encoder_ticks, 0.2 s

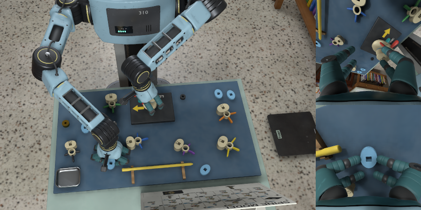R joints 96 18 -109 64 -78 77 -34, 576 -112 4, 0 0 -100, -21 -98 0, 27, tips 19 -21 109, 19 23 109, -19 17 107, -19 -16 107. L joints 136 3 -127 82 -38 85 -95, 441 35 171, -11 18 -98, -87 -50 1, 57, tips 19 37 131, 19 -37 131, -19 -37 131, -19 37 131. Torso joints 614. Base. Camera 1106 1 1219, -53 5 -85, 8 100 1
3136,2258,807,2781,1166,2920,1658,27,19,-21,109,19,23,109,-19,17,107,-19,-16,107,3590,2083,597,2983,1612,3011,963,57,19,37,131,19,-37,131,-19,-37,131,-19,37,131,614,0,0,2048

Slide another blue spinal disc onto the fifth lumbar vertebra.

3162,2262,810,2789,1182,2940,1660,13,19,-18,108,19,17,107,-19,17,107,-19,-16,107,3578,2208,582,3016,1582,3036,1135,57,19,37,131,19,-37,131,-19,-37,131,-19,37,131,614,0,0,2048
